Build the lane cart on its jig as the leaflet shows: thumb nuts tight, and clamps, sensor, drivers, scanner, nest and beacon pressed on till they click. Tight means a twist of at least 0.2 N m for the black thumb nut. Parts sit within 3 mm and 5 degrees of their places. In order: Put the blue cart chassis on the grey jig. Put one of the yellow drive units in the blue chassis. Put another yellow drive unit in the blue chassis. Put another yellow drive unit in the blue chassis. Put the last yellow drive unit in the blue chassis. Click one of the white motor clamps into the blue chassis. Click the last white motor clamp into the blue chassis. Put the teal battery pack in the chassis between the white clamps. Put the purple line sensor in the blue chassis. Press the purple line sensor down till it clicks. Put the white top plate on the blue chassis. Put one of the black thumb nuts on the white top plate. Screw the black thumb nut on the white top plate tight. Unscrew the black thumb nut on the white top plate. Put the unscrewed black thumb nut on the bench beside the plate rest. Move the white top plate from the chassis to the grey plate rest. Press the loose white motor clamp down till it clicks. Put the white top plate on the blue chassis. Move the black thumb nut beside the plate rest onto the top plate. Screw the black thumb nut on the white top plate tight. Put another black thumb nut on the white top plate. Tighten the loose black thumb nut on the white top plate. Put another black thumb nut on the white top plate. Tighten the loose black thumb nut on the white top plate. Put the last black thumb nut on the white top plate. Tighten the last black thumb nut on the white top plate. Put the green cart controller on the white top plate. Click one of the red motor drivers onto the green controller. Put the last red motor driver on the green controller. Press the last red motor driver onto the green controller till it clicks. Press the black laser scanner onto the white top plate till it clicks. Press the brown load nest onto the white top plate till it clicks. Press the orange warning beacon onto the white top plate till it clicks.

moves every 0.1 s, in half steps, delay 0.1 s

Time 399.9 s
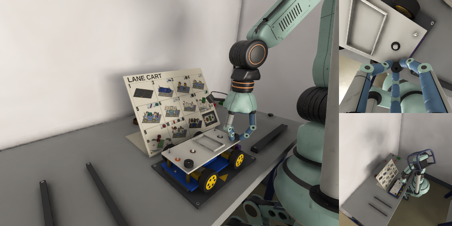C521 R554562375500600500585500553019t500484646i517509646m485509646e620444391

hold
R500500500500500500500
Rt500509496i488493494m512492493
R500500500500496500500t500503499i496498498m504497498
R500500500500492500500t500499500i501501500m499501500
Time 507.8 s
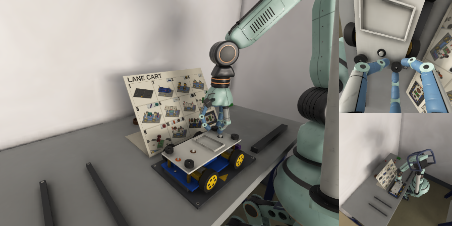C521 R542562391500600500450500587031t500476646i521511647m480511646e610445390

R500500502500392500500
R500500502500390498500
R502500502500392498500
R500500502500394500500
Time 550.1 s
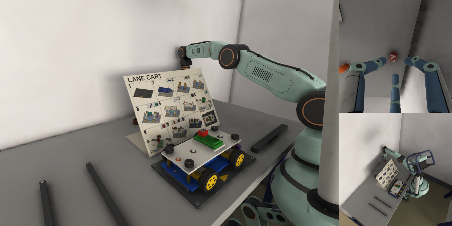C521 R524565522498600502470497595046t500469647i527516646m473515647e571504447

R498506500
hold
hold
hold
R508500500502514502500
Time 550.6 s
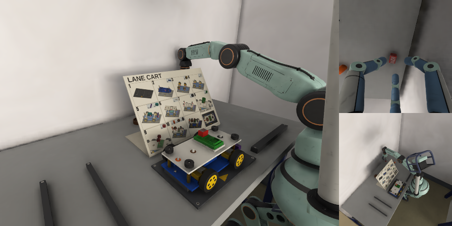C521 R523566522498600503470497595046t500469647i527516646m473515647e571504447

R516502499504528503500
R516512499504528503500
R508528500502520502500
R502542502500512502500
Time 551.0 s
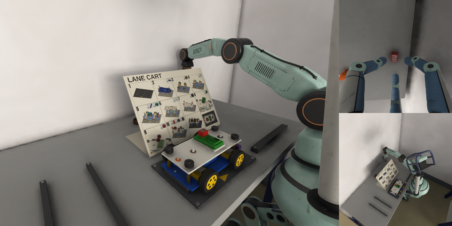C521 R526567522497600505485495599046t500469647i527516646m473515647e573498445

R499548504
R500542502
R498528500
R498512500502500500500
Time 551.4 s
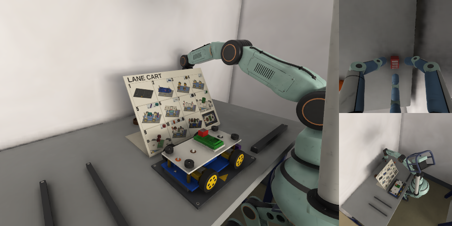C521 R526577522497600505490495599046t500469647i527516646m473515647e573500446

hold
hold
hold
Rt500506500i495497500m506497500
Rt500512500i490494500m511494500
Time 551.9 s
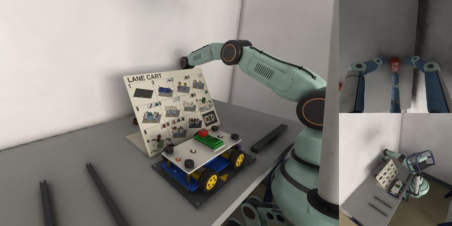C521 R526578522497600506490494599046t500469647i527516646m473515647e573500446

Rt500512500i490494500m511494500
Rt500508500m504497500
Rt500510496i488493495m513493494
Rt500521488i474485483m527485482
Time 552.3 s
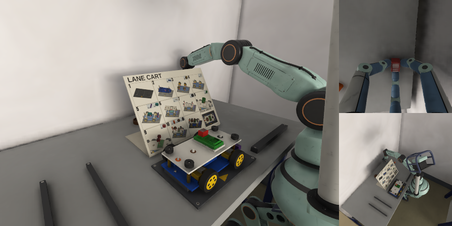C521 R526578522497600506490494599024t500481647i518510647m483510647e573500446

R500496500t500530480i464479469m537479469
R502476498t500529481i467478471m529482475
R508450491i472475473m520488484
R519424475t500522486i480480480m512493491
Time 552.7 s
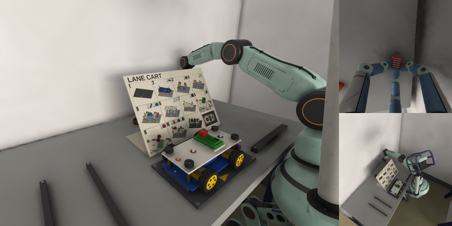C521 R526576522496600506490494599001t500490642i502510640m505498633e573499445

R533406458t500513493i490487490m496502509
R544408444498498500500t500489507i517504510m474514520
R531446459m473515521
R511484484m474515518
